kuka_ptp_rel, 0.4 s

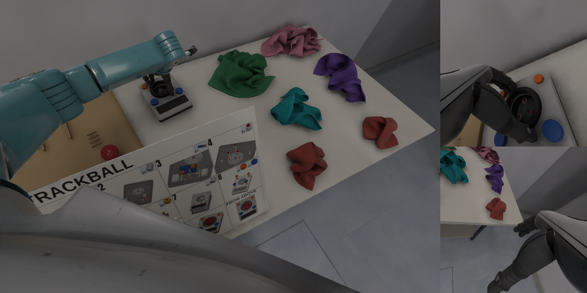R joints -7 53 26 130 54 -84 18, 392 -410 189, 0 0 -100, 100 0 0, 96, tips 15 -12 123, 21 106 124, 4 106 125. L joints 57 39 -61 74 24 -93 104, 560 403 50, 1 2 -100, -26 -96 -2, 83, tips 15 4 124, 24 -95 126, 6 -95 126. Torso joints 331. Base. Head 20 60. Camera 123 23 569, 47 17 -87, 34 -94 0

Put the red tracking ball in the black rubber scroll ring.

L: PTP_REL {A1 0.15, A2 0.46, A3 0.12, A4 0.88, A5 0.17, A6 -0.30, A7 -0.45}
L: GRIP(87.2)
L: SET_index({index_x 0.1, index_y -2.0, index_z 0.0})
L: SET_middle({middle_x 0.0, middle_y -1.1, middle_z 0.0})
